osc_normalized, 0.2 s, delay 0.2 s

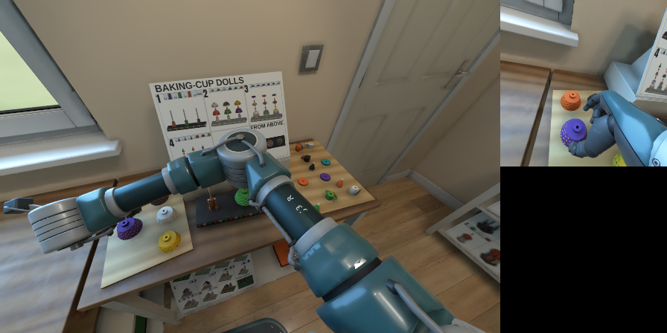R 469 283 839, 11 32 -94, 94 -33 0, 45, tips 15 5 125, 15 88 125, 6 44 74, -10 40 66, -21 39 60. Base. Head -14 43. Camera 134 -20 1279, 71 -18 -68, -25 -97 0

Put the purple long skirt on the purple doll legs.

[0.004, -0.004, -0.066, 0.000, 0.000, 0.000, 0.05, 0.000, 0.000, 0.000, 0.000, 0.000, 0.000, 0.000, 0.000, 0.000, 0.000, 0.000, 0.000, 0.000, 0.000, 0.000, 0.000, 0.000, 0.000, 0.000, 0.000]
